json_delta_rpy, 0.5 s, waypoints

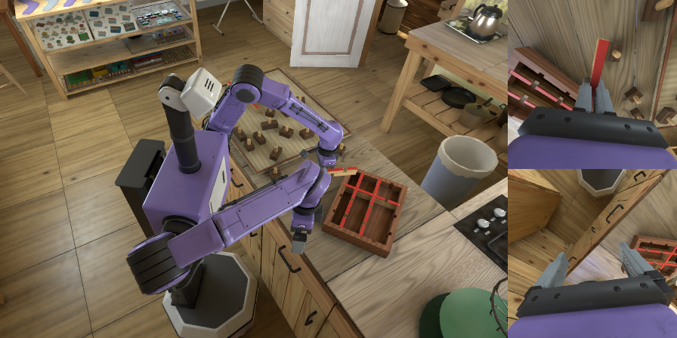R 392 -160 337, 0 0 -100, 0 100 0, 94. L 470 232 138, -1 1 -100, -27 96 1, 11. Base. Camera 347 -594 1067, -11 65 -75, 99 16 0

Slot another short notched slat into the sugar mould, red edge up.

{"right": {"position": {"x": 0.1, "y": 0.1, "z": 0.0}}, "left": {"position": {"x": 133.6, "y": -139.4, "z": 0.6}, "rotation": {"roll": -0.7, "pitch": -0.4, "yaw": -34.2}, "grip": 0.00}}
